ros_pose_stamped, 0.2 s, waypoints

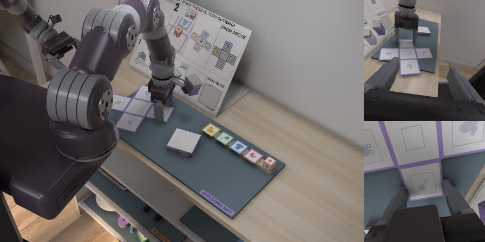R 518 -106 822, 0 0 -100, 99 15 0, 72. L 469 179 941, -15 -93 -34, -99 15 1, 94. Base. Camera -425 -655 1816, 64 33 -69, 47 -88 1
right_pose: {position: {x: 0.5178, y: -0.1062, z: 0.8223}, orientation: {x: -0.651, y: -0.759, z: 0.000, w: 0.000}}
right_gripper: {position: 0.0723}
left_pose: {position: {x: 0.4692, y: 0.1786, z: 0.9407}, orientation: {x: 0.534, y: -0.621, z: 0.371, w: 0.437}}
left_gripper: {position: 0.0940}
base: {forward: 0.0000, left: 0.0000, turn_left: 0.000}

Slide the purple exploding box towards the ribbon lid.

right_pose: {position: {x: 0.5155, y: -0.1080, z: 0.8223}, orientation: {x: -0.651, y: -0.759, z: 0.000, w: 0.000}}
right_gripper: {position: 0.0599}
left_pose: {position: {x: 0.4693, y: 0.1784, z: 0.9407}, orientation: {x: 0.534, y: -0.621, z: 0.371, w: 0.437}}
base: {forward: 0.0000, left: 0.0001, turn_left: 0.000}
